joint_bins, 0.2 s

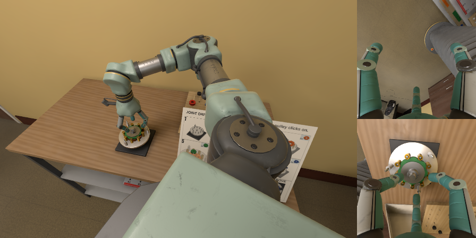R joints 87 60 -98 109 -124 96 -64, 455 -328 117, 0 0 -100, -11 -99 0, 58, tips 0 -38 147, 32 18 147, -32 18 147. L joints 112 60 -74 122 -120 147 -80, 346 293 384, 0 0 -100, 0 -100 0, 142, tips 0 82 147, 71 -41 147, -71 -41 147. Torso joints 443. Base. Head -58 48. Camera 68 -67 627, 35 -57 -74, -85 -53 0

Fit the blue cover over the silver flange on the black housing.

130 150 126 133 129 127 113 189 128 115 128 140 135 128 117 135 128 128 128 128 128 128 128 128 255 128 128 128 128 128 128 128 128 128 128 128 128 128 128 128
